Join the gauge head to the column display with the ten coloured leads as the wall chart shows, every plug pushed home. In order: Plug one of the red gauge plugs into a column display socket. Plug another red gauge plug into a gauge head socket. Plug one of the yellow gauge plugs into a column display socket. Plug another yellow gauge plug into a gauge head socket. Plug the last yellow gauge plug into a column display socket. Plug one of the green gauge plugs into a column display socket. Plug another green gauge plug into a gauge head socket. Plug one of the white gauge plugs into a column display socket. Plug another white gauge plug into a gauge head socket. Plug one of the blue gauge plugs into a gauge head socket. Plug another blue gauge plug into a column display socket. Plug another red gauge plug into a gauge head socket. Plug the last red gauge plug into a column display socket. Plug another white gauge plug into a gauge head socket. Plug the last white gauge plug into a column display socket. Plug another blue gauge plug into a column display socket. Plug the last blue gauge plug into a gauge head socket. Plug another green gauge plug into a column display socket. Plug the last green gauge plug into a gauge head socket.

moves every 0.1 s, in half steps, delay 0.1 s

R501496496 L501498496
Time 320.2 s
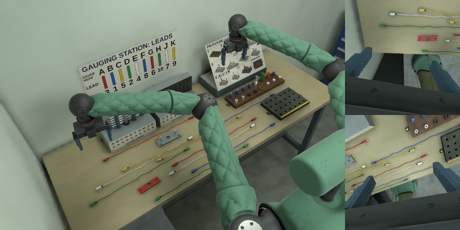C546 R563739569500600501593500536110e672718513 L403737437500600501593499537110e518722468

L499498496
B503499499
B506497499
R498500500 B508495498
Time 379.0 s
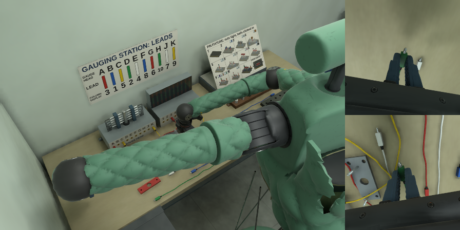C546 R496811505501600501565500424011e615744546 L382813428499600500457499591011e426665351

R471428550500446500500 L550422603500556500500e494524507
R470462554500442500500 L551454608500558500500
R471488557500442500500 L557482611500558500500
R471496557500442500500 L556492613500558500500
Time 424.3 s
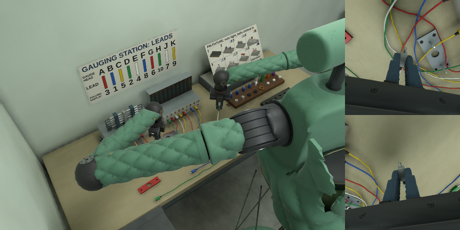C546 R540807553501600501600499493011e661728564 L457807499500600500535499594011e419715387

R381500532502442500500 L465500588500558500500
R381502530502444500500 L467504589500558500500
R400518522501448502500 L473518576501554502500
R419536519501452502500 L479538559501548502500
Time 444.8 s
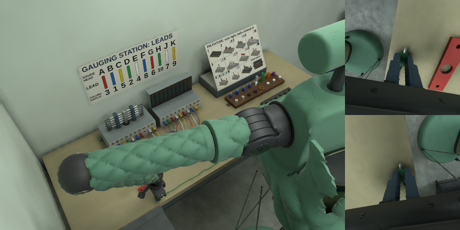C546 R580832503501600500552500415011e697759545 L459832426499600500446499584011e421673361

R479416519500480500500 L495418536500520500500e510460486
R455436547500466500500 L489438569500534500500
R437466571500452500500 L481468598500546500500
R426488589500444500500 L481490619500556500500
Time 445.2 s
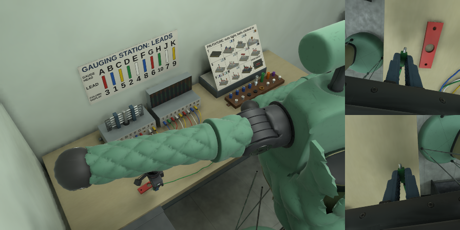C546 R573818510501600501567500425011e689749552 L457818436499600500463499593011e422671360

R422496596500442502500 L482498628500558500500
R428498597500442502500 L482502628500558500500
R432498598500442502500 L481502627501558502500
R427496601502440500500 L476494630501560502500
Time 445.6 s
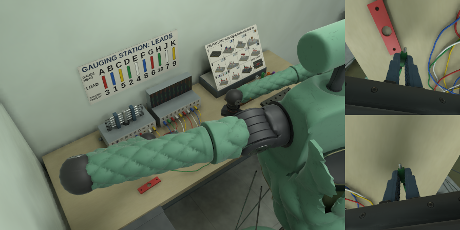C546 R556818531501600500592499460011e676739559 L451819464500600500505500600011e419692368

R425494601502442500500 L474490628502558500500
R424492598501442502500 L474490628502558500500
R424494598501442502500 L474492629501558502500e505604586
R427496595502442500500 L474496628501558502500e508594593
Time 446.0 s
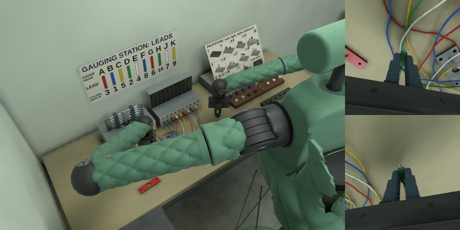C546 R540817552500600501600500502011e661731563 L445818491501600501546499589011e419712381

R430496592502442500500 L476498622502558500500
R437500577500444502500 L483502607500554500500
R450506560500450502500 L488506588501548502500
R471518534502466500500 L497518555501534502500
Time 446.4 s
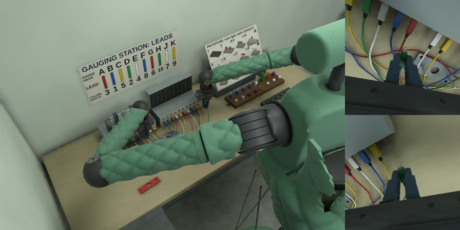C546 R525818571500600500591500542011e646727563 L440819516501600500577499564011e421726398

R488526516502482500500 L501526527501518502500
R498524501 L505522505
R502516499502498500500 L504514499500502500500
R503506497 L502504499
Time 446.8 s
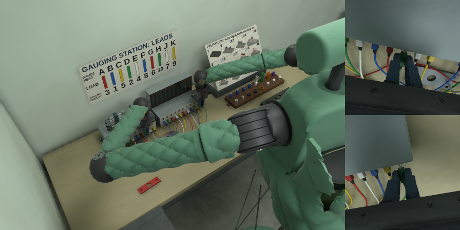C546 R521823574500600501585500553011e643729561 L440824522500600501584499554011e422730402

R502500499
hold
hold
R502498499 L502498499
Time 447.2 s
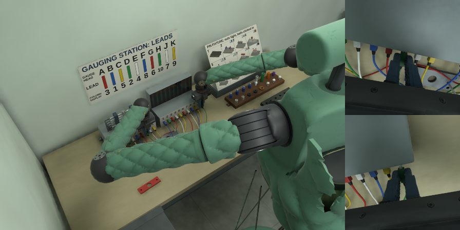C546 R521824574500600501585499553011e643729561 L440824522501600500584499554011e422730402

R502502499 L502500499
R502506499 L502504499
R502508499 L502504499
R502508500 L502504500
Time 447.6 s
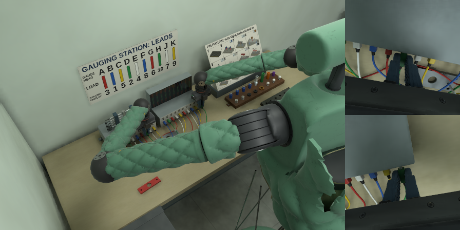C546 R521825574500600501585499553011e642730561 L440825522501600500584499554011e423731403

R501506502 L502502500
R501502504 L502500500
R499500506 L501498502
R496496507 L499496506
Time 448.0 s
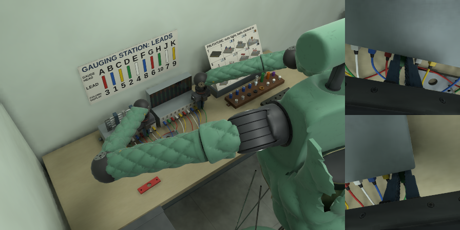C546 R521827575500600501585499553011e641731560 L440827523501600500584499554011e423732403

R496496507 L498496508
R494496507 L498496510
R494498507 L497498512
R495500511 L495498513
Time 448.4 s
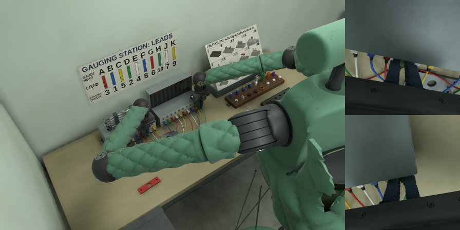C546 R520827577500600501585499553011e640731560 L439827524501600500584499554011e423733405

R495500513 L495496513
R493500513 L492496515
R495500511 L495496513
hold
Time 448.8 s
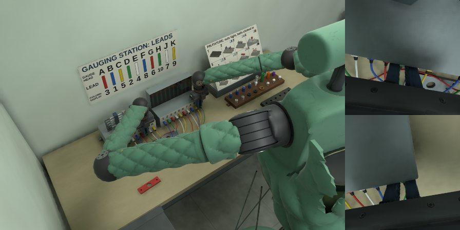C546 R519827578501600501585499553011e638731560 L438827526501600499584500554011e424733406

R498500508501500502500
hold
hold
R499500504 L499496506
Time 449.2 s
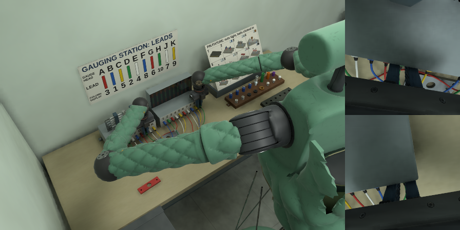C546 R519827578500600500585500553011e638731559 L438827526501600499584500554011e424734407

R502500500501500502515 L501496502503500503515
R502500499501500502507 L502496500503500503507
hold
hold
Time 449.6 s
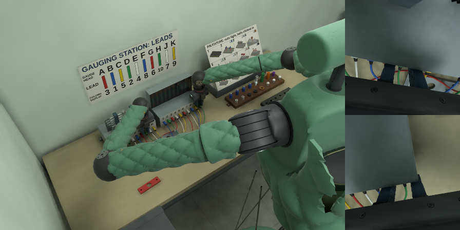C546 R519827578500600500585500553018e639731560 L438827526500600500584500554018e424733406

R505494497 L505494495
R508476494 L507474489
R512452486 L510448484
R516418479 L514412477
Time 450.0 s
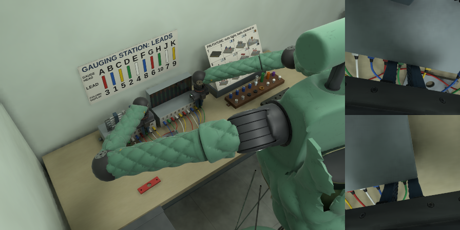C546 R519823577499600501585500553018e641729561 L439822525500600501584500554018e422730404

R516396469500500500517 L517390473500500500517
R501400469 L506400475
R481426470500500500533 L490432481500500498533
R451456467 L474466481
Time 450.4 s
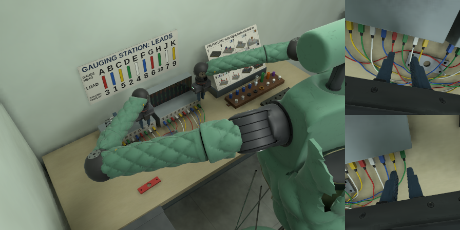C546 R519804571499600501585500553018e644719564 L440803520500600501584499554051e419720397

R430480460499500498540 L462488478498500500517
R421494451499500498540 L459498473
R427498447500500500540 L458498471500500500516
R440496452500500502532 L466494471
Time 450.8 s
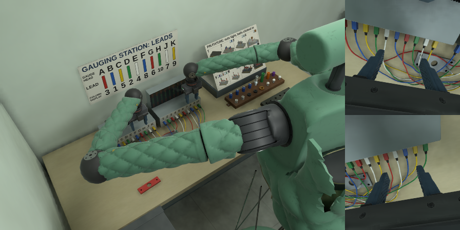C546 R503802562500600501585500553071e628719561 L431803515501600500584499553084e418716392

R454494462500500502530e435518473 L473492475500500500516
R471496474e450516477 L485492486
R487500486502500500500e463514483 L493494494
R495498497
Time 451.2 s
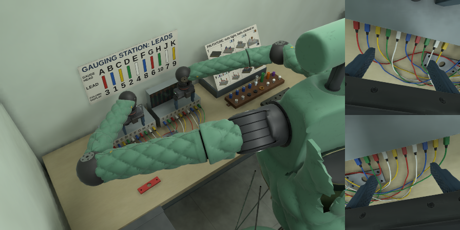C546 R496802556500600501585500553101e621721558 L426802512501600500585499553100e418713389

hold
R500496498
hold
hold
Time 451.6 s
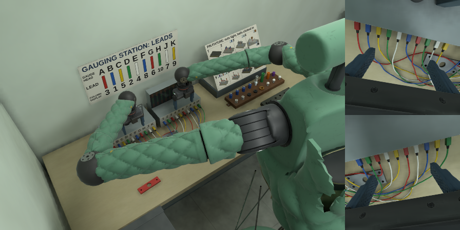C546 R495802556500600501585500553101e621721558 L426802512501600500584499554100e418713389

hold
hold
hold
hold
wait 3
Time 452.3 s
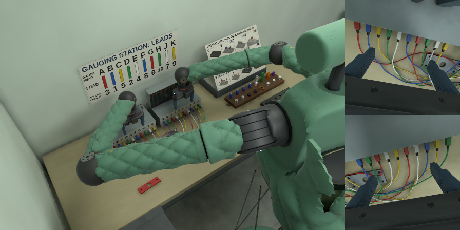C546 R495802556500600501585500553101e621721558 L426802512501600500584499554100e418713389

L503494497
hold
hold
hold
hold
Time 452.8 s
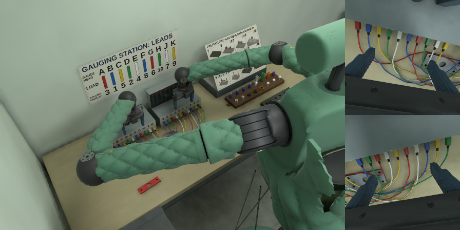C546 R495802556500600501585500553101e621721558 L426802512501600500584499554100e418713389

hold
hold
hold
hold
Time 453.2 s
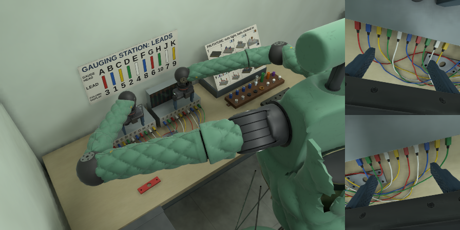C546 R495802556500600501585500553101e621721558 L426802512501600500584499554100e418713389

done
